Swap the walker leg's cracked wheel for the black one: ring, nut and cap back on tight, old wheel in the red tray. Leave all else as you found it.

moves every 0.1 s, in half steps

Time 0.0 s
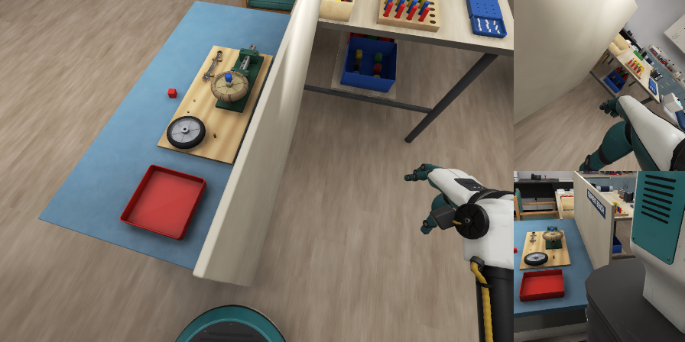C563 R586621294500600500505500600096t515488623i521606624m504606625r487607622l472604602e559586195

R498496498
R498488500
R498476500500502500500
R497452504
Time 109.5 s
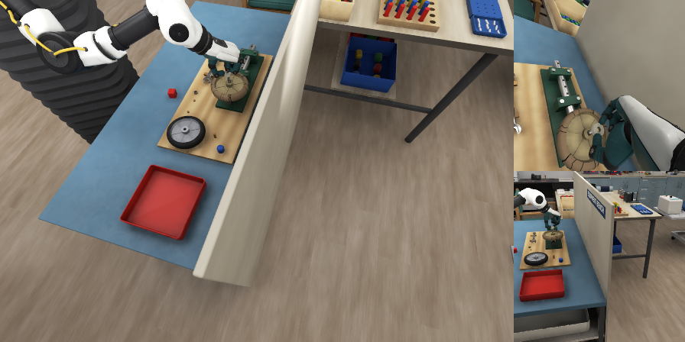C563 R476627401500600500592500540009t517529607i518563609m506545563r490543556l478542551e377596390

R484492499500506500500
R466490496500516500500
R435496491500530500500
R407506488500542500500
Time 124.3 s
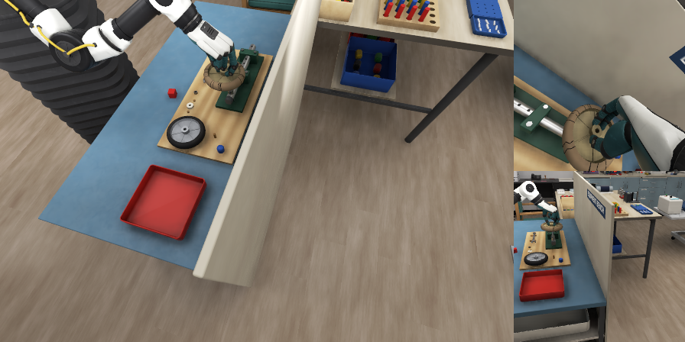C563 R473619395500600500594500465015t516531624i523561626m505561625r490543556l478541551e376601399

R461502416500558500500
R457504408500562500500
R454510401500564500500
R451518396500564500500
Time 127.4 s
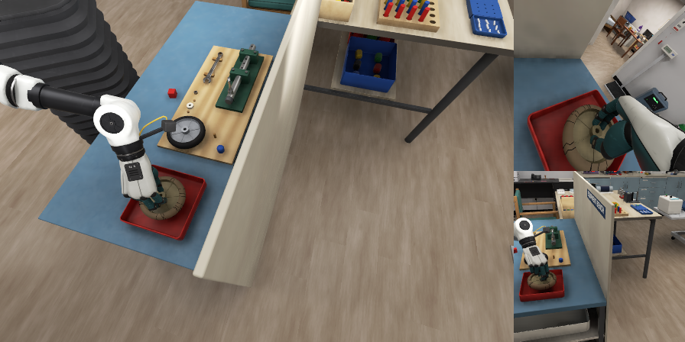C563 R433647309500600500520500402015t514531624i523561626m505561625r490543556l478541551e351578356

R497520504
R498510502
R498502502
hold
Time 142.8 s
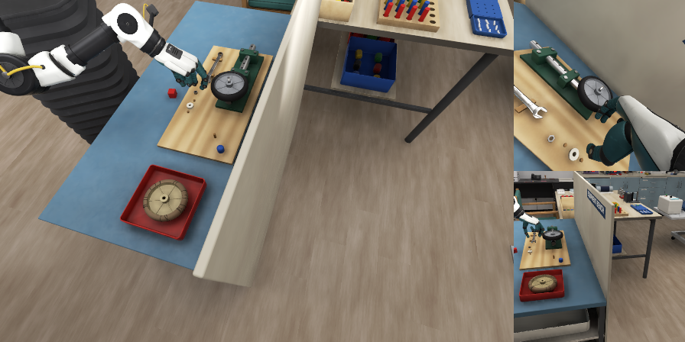C563 R445635398500600500599500486047t515516624i523577625m507578625r490540566l479539559e346602375

R454582496502512500500
R478562498500506500500
R490540500
R498518502
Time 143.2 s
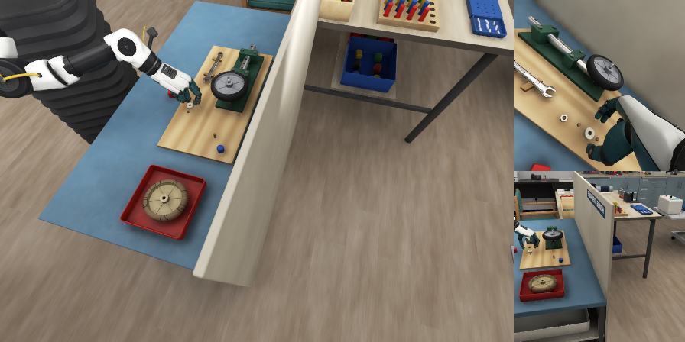C563 R439649397500600500598500480047t515516624i523577625m507578625r490540566l479539559e337606379

hold
hold
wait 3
R502498502
hold
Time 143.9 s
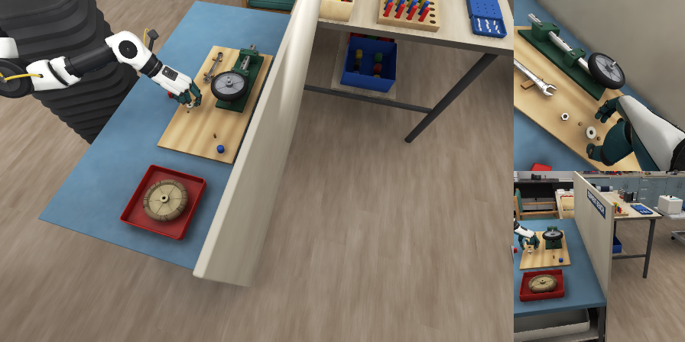C563 R439650397500600500598500481047t515516624i523577625m507578625r490540566l479539559e337607380

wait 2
Rt500499501i500502501m499499500
Rt500493501i499509501m499490497
Rt500484501i495518501m498474480
Rt500477499i495522499m500469461
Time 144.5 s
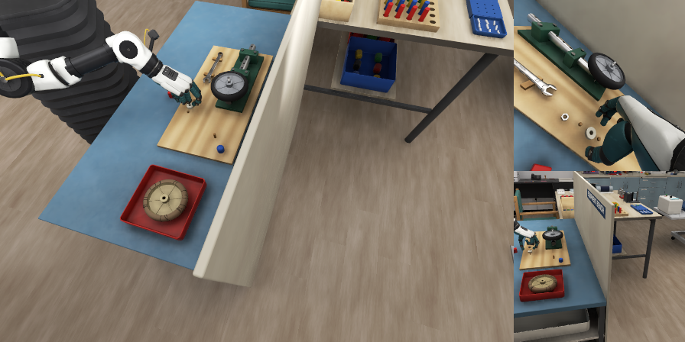C563 R439650397500600500598500481053t515508625i522588627m505564618r490540566l479539559e337607380

Rt500479498i494518497m501480457
Ri496509497m501492476
Rm500497491
Rm500500495
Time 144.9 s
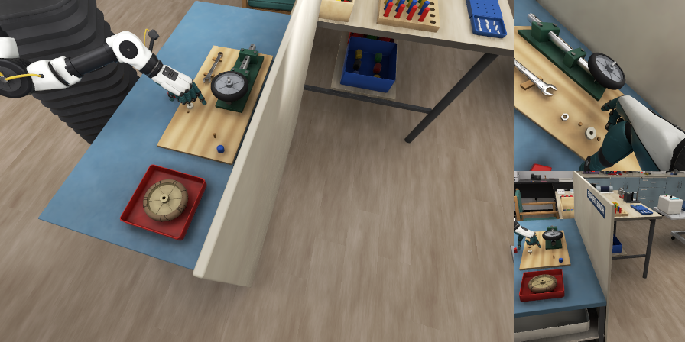C563 R439650397500600500598500481071t515488623i516605624m506543578r490540566l479539559e337607380

hold
hold
hold
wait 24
R500508500t500506502i499494502
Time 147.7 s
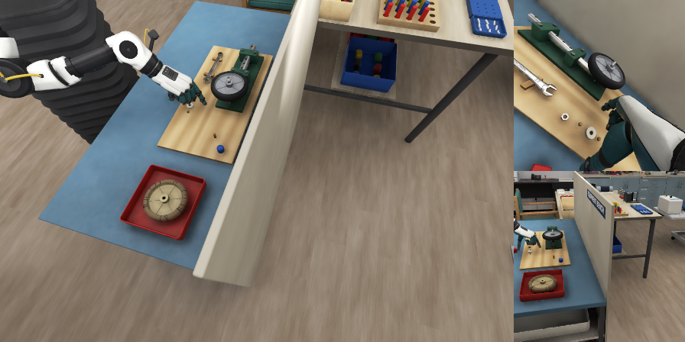C563 R439650397500600500598500481072t515488623i516606623m506544574r490540566l479539559e337607380

R500520500t500516501i499482498
R500528500t500516499
R500528502t500511496i500488492
R500522502t500508492i501488485
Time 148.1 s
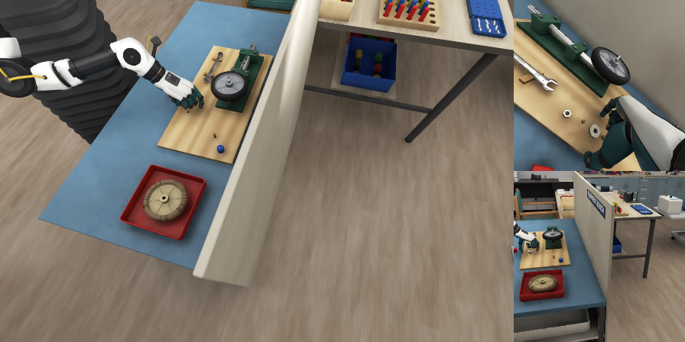C563 R439655397500600500598500481045t515505622i515586621m506544574r490540566l479539559e336609383

R500514502t501511485i502489487
R500514500t502510492i502491492
R506512501t501506501i500503504
Rt500510504i499500505m500500497r500500498l500500498
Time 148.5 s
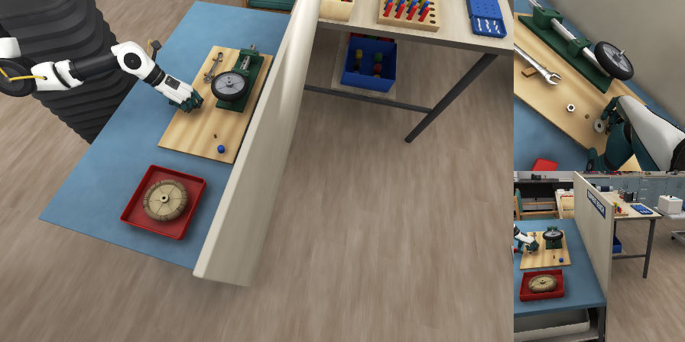C563 R438658397500600500598500481037t515507614i516575610m506544574r490540566l479539559e336609384

Rt501517503i500494503r500500497
Rt502521501i501489499m500500497r500500497l501500497
Rt503522498i501492496m500500497r500500497
Rt503522495i501493494m500500497r500500497l501500498
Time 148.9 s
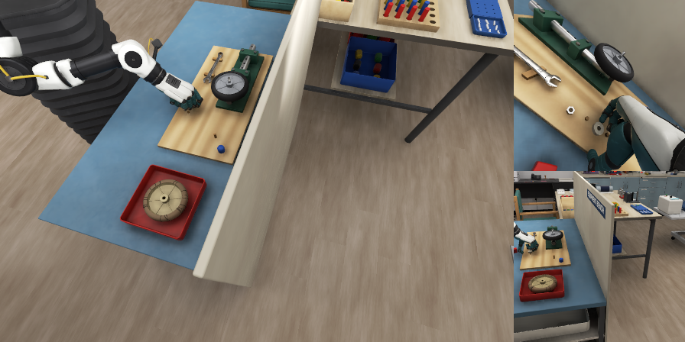C563 R438657397499600500598501481033t513508616i517567611m506544570r490540563l479540556e336609384

Rt503513491i500505496m500500504r500501503l500500502
Rt503513491l500499503
Rt503514491i499506500
Rt501502501i501496501l500500502
